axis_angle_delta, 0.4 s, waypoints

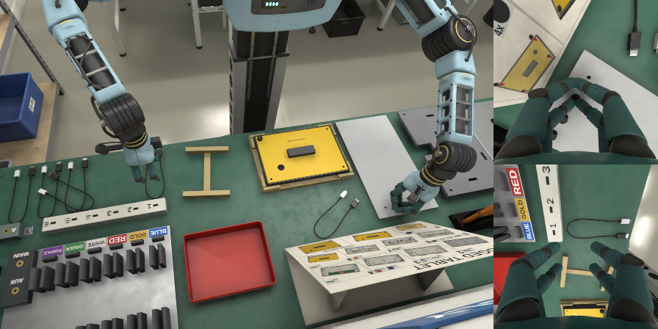R 363 -419 940, -1 0 -100, -100 1 1, 42, tips 19 -30 131, 19 29 131, -19 29 131, -19 -29 131. L 563 271 837, 11 -17 -98, -87 -50 0, 0, tips 19 4 130, 19 -5 131, -19 -8 131, -19 7 131. Base. Camera 797 -282 1631, -49 15 -86, 22 98 5

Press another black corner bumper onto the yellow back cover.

right position: 0.1 0.1 0.0; rotation: -0.92 0.40 0.02 0.1; gripper: 4.3; thumb: 0.0 0.0 -0.1; index: 0.0 0.0 0.0; middle: 0.0 0.0 0.0; ring: 0.0 0.0 0.0
left position: 0.0 0.0 1.1; rotation: -1.00 -0.04 -0.03 0.4; thumb: 0.0 -2.9 -2.1; index: 0.0 4.2 -3.8; middle: 0.0 4.3 -3.8; ring: 0.0 -4.3 -3.8
base: 0.0 0.0 0.0
